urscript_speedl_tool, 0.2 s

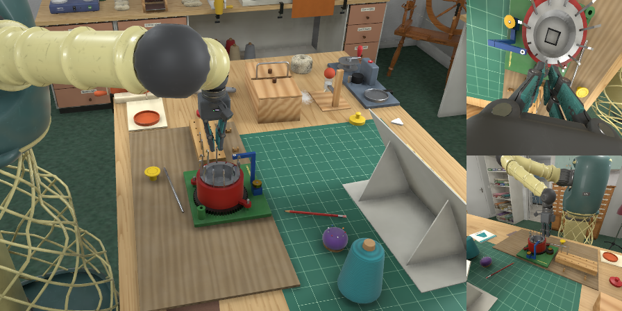R -48 743 1101, 0 100 0, -98 0 -22, 10. Base. Camera 919, 0 58 81, 100 0 0

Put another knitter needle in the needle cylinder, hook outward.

speedl(in_tool([-0.018, 0.002, -0.107, 0.00, 0.00, 0.00]), a=5)
rq_move(232)
set_base([0.000, 0.000, 0.00])
